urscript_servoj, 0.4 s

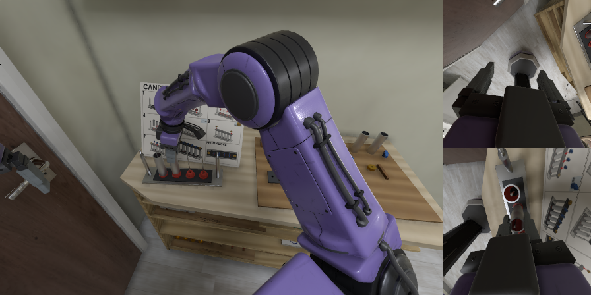R joints 143 -7 3 86 31 -59 -39, 582 -155 967, 10 14 -98, 80 -60 0, 29. L joints 158 14 23 90 5 -90 49, 511 186 1106, 0 0 -100, 0 -100 0, 94. Torso joints 705. Base. Head -34 43. Camera 119 -46 1426, 60 -41 -69, -56 -83 0
servoj([2.4990, -0.1273, 0.0511, 1.5063, 0.5332, -1.0269, -0.6823]) # right
rq_move(175) # right
servoj([2.7537, 0.2425, 0.4008, 1.5631, 0.0884, -1.5648, 0.8619]) # left
rq_move(0) # left
set_torso([0.705])
set_base([0.000, 0.000, 0.0000])
set_head([-0.5948, 0.7569])

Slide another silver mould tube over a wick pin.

servoj([2.4750, -0.1276, 0.0508, 1.5093, 0.5259, -0.9948, -0.6982]) # right
rq_move(252) # right
set_base([0.000, 0.000, 0.0003])
